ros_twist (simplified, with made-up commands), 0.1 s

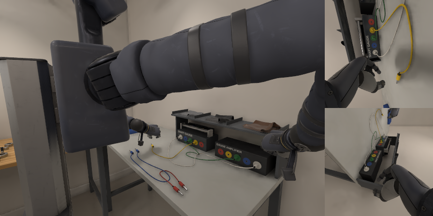R 602 -318 170, 79 0 -62, 0 100 0, 12, tips 14 28 124, 15 66 125, 7 43 74, -10 40 66, -22 39 60. L 440 349 77, 33 72 -62, -91 41 -1, 11, tips 15 -28 125, 15 -65 125, 6 -43 74, -10 -40 66, -21 -40 59. Base. Camera -24 -542 432, 51 85 -15, 86 -52 -2

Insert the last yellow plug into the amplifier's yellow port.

right_twist: {linear: {x: 0.000, y: 0.000, z: 0.000}, angular: {x: 0.00, y: 0.00, z: 0.00}}
right_gripper: {position: 0.012}
right_thumb: {thumb_x: 0.000, thumb_y: 0.000, thumb_z: 0.000}
right_index: {index_x: 0.000, index_y: 0.000, index_z: 0.000}
right_middle: {middle_x: 0.000, middle_y: 0.000, middle_z: 0.000}
right_ring: {ring_x: 0.000, ring_y: 0.000, ring_z: 0.000}
right_little: {little_x: 0.000, little_y: 0.000, little_z: 0.000}
left_twist: {linear: {x: -0.019, y: 0.010, z: -0.076}, angular: {x: -0.01, y: -0.01, z: 0.36}}
left_gripper: {position: 0.012}
left_thumb: {thumb_x: 0.000, thumb_y: 0.000, thumb_z: 0.000}
left_index: {index_x: 0.000, index_y: 0.000, index_z: 0.000}
left_middle: {middle_x: 0.000, middle_y: 0.000, middle_z: 0.000}
left_ring: {ring_x: 0.000, ring_y: 0.000, ring_z: 0.000}
left_little: {little_x: 0.000, little_y: 0.000, little_z: 0.000}
cmd_vel: {linear: {x: 0.000, y: 0.000}, angular: {z: 0.00}}
